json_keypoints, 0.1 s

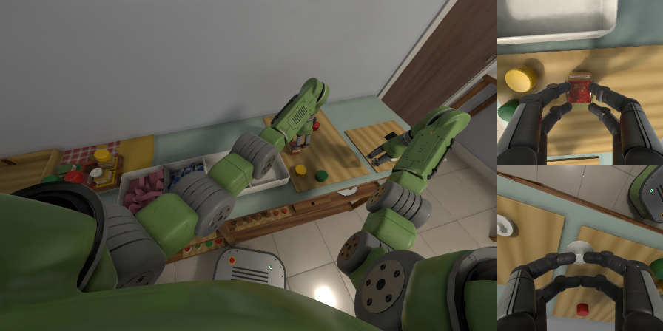R 589 -458 78, 16 15 -97, -69 73 0, 8, tips 18 -12 130, 18 12 130, -18 6 127, -18 -6 128. L 628 -132 83, 4 -2 -100, 95 33 3, 24, tips 18 19 147, 18 -21 147, -18 -20 147, -18 21 147. Base. Head 9 57. Camera 104 8 664, 53 8 -84, 15 -99 0
{"right": {"points": [569.5, -476.6, 194.6, 598.4, -468.5, 77.5, 579.1, -447.9, 77.6], "thumb": [18.4, -12.3, 129.7], "index": [18.4, 11.9, 130.3], "middle": [-18.4, 6.2, 127.4], "ring": [-18.4, -6.2, 127.5]}, "left": {"points": [623.0, -129.8, 203.0, 648.9, -125.3, 83.9, 607.3, -139.6, 82.4], "thumb": [18.2, 19.4, 147.1], "index": [18.4, -20.6, 146.9], "middle": [-18.4, -20.3, 146.9], "ring": [-18.4, 21.3, 146.8]}, "base": [0.0, 0.0, 0.000], "head": [0.151, 1.001]}

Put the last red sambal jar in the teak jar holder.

{"right": {"points": [569.5, -476.5, 194.6, 595.6, -465.5, 77.6, 581.9, -450.9, 77.6], "thumb": [18.4, -5.3, 125.2], "index": [18.4, -0.4, 123.6], "middle": [-18.4, -0.1, 123.9], "ring": [-18.4, 0.2, 124.0]}, "left": {"points": [622.8, -129.9, 203.3, 641.3, -128.2, 83.9, 614.6, -137.4, 83.0], "thumb": [18.2, 16.8, 145.1], "index": [18.4, -16.1, 145.0], "middle": [-18.4, -16.3, 145.0], "ring": [-18.4, 16.9, 144.9]}, "base": [0.1, -0.1, 0.000], "head": [0.154, 1.000]}
